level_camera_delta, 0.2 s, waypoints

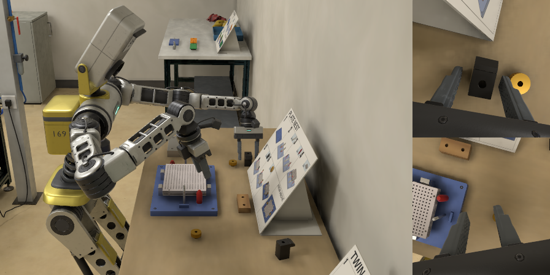R 0 665 1275, 30 94 17, 49 0 -87, 35. L 176 834 1722, 1 93 -36, -100 0 -3, 54. Base. Camera 869, 1 40 92, 100 -1 0

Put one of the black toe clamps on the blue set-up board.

R500500500 L500500500500501500446 B500500500
